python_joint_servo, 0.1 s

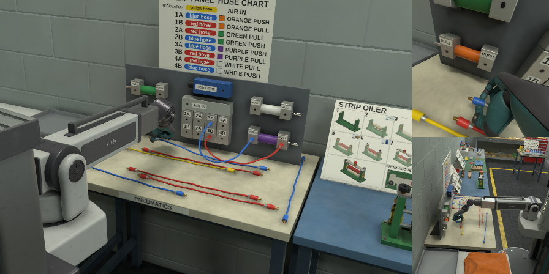R joints -7 87 108 24 -53 1, 721 183 38, -10 40 -91, 99 11 -6, 0, tips 16 35 107, 19 56 102, 7 32 70, -8 29 65, -17 31 56. Torso joints 574. Base. Camera -561 -793 719, 80 46 -38, 51 -86 4
arm.servo_j([-0.129, 1.514, 0.108, 0.410, -0.920, 0.021])
arm.gripper.move(0.000)
arm.move_thumb(0.016, 0.035, 0.107)
arm.move_index(0.019, 0.056, 0.102)
arm.move_middle(0.007, 0.032, 0.070)
arm.move_ring(-0.008, 0.029, 0.065)
arm.move_little(-0.017, 0.031, 0.056)
torso.move(0.574)
base.move(0.000, 0.000, 0.000)

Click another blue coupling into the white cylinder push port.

arm.servo_j([-0.187, 1.604, 0.085, 0.292, -0.964, 0.210])
arm.move_thumb(0.020, 0.058, 0.088)
arm.move_index(0.023, 0.037, 0.088)
arm.move_middle(0.007, 0.032, 0.069)
arm.move_ring(-0.008, 0.029, 0.062)
arm.move_little(-0.017, 0.031, 0.055)
